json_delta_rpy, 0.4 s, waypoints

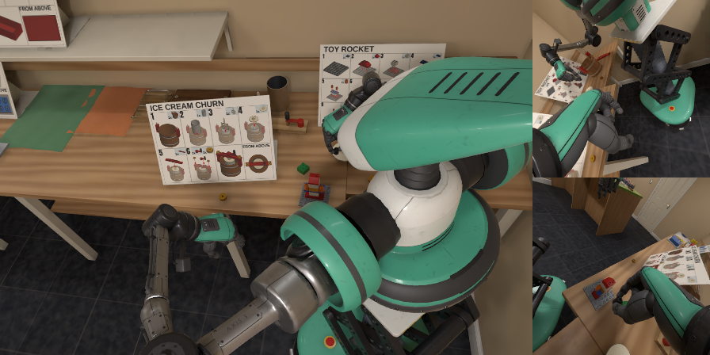R 370 -132 185, -10 9 -99, 34 94 5, 4, tips 16 33 124, 16 59 125, 7 45 63, -10 42 56, -22 41 51. L 275 316 222, 0 0 -100, 26 97 0, 29, tips 15 -16 124, 15 -77 125, 6 -43 74, -10 -40 66, -22 -39 59. Base. Camera -188 397 1076, 54 -27 -79, -58 -81 -12

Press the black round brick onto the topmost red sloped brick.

{"right": {"position": {"x": 11.0, "y": 62.2, "z": -23.2}, "rotation": {"roll": -1.6, "pitch": 0.8, "yaw": 18.0}, "grip": 0.00, "thumb": {"thumb_x": 0.6, "thumb_y": 11.9, "thumb_z": -3.5}, "index": {"index_x": 1.9, "index_y": -11.1, "index_z": -4.1}, "middle": {"middle_x": 0.0, "middle_y": 0.0, "middle_z": -0.1}, "ring": {"ring_x": -0.5, "ring_y": -0.5, "ring_z": 0.5}, "little": {"little_x": 0.5, "little_y": -0.4, "little_z": 0.3}}, "left": {"position": {"x": 0.0, "y": 0.1, "z": -0.1}, "grip": 0.31, "thumb": {"thumb_x": -0.1, "thumb_y": -0.1, "thumb_z": 0.0}, "index": {"index_x": 0.0, "index_y": 0.1, "index_z": 0.0}, "middle": {"middle_x": 0.0, "middle_y": -0.9, "middle_z": -0.6}, "ring": {"ring_x": 0.0, "ring_y": 0.1, "ring_z": 0.0}, "little": {"little_x": 0.2, "little_y": 0.1, "little_z": -0.5}}}
